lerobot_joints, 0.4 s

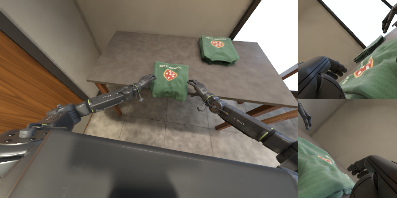R joints 31 58 -64 96 -96 -11 155, 552 -202 42, 55 35 -76, 64 41 65, 81, tips 12 -10 103, 18 89 104, 3 90 105, -11 91 102, -23 86 87. L joints 30 40 -63 98 -33 -15 82, 552 62 43, 53 -38 -76, -62 43 -65, 81, tips 13 11 103, 17 -89 104, 3 -89 105, -11 -90 102, -23 -88 86. Torso joints 752. Base. Camera 119 10 585, 50 8 -86, 16 -99 0
{"right_j1.pos": 30.8, "right_j2.pos": 57.9, "right_j3.pos": -64.1, "right_j4.pos": 96.2, "right_j5.pos": -95.9, "right_j6.pos": -11.1, "right_j7.pos": 154.7, "right_grip.pos": 100, "right_thumb_x.pos": 12.3, "right_thumb_y.pos": -10.5, "right_thumb_z.pos": 103.2, "right_index_x.pos": 17.8, "right_index_y.pos": 89.4, "right_index_z.pos": 104.1, "right_middle_x.pos": 3.3, "right_middle_y.pos": 90.1, "right_middle_z.pos": 105.5, "right_ring_x.pos": -10.8, "right_ring_y.pos": 90.6, "right_ring_z.pos": 102.5, "right_little_x.pos": -23.1, "right_little_y.pos": 86.2, "right_little_z.pos": 86.7, "left_j1.pos": 30.3, "left_j2.pos": 40.2, "left_j3.pos": -62.5, "left_j4.pos": 98.3, "left_j5.pos": -33.3, "left_j6.pos": -15.4, "left_j7.pos": 81.9, "left_grip.pos": 100, "left_thumb_x.pos": 12.6, "left_thumb_y.pos": 10.5, "left_thumb_z.pos": 103.2, "left_index_x.pos": 17.2, "left_index_y.pos": -88.8, "left_index_z.pos": 103.9, "left_middle_x.pos": 3.3, "left_middle_y.pos": -89.4, "left_middle_z.pos": 104.7, "left_ring_x.pos": -10.7, "left_ring_y.pos": -90.4, "left_ring_z.pos": 102.4, "left_little_x.pos": -23.4, "left_little_y.pos": -87.6, "left_little_z.pos": 85.9, "t1.pos": 751.5, "forward.pos": 0.0, "left.pos": 0.0, "turn_left.pos": 0.0}

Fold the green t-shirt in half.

{"right_j1.pos": 45.8, "right_j2.pos": 54.7, "right_j3.pos": -88.2, "right_j4.pos": 85.5, "right_j5.pos": -107.6, "right_j6.pos": -24.2, "right_j7.pos": 173.0, "right_grip.pos": 100, "right_thumb_x.pos": 12.3, "right_thumb_y.pos": -10.6, "right_thumb_z.pos": 103.6, "right_index_x.pos": 17.7, "right_index_y.pos": 88.7, "right_index_z.pos": 104.0, "right_middle_x.pos": 3.3, "right_middle_y.pos": 90.0, "right_middle_z.pos": 105.5, "right_ring_x.pos": -10.8, "right_ring_y.pos": 90.5, "right_ring_z.pos": 102.5, "right_little_x.pos": -23.5, "right_little_y.pos": 88.2, "right_little_z.pos": 85.3, "left_j1.pos": 22.0, "left_j2.pos": 32.8, "left_j3.pos": -51.2, "left_j4.pos": 88.2, "left_j5.pos": -43.3, "left_j6.pos": -2.5, "left_j7.pos": 81.8, "left_grip.pos": 100, "left_thumb_x.pos": 12.9, "left_thumb_y.pos": 9.6, "left_thumb_z.pos": 103.5, "left_index_x.pos": 17.2, "left_index_y.pos": -88.9, "left_index_z.pos": 103.9, "left_middle_x.pos": 3.3, "left_middle_y.pos": -89.4, "left_middle_z.pos": 104.7, "left_ring_x.pos": -10.7, "left_ring_y.pos": -90.4, "left_ring_z.pos": 102.4, "left_little_x.pos": -23.4, "left_little_y.pos": -86.9, "left_little_z.pos": 86.3, "t1.pos": 751.9, "forward.pos": 0.0, "left.pos": 0.1, "turn_left.pos": 0.0}
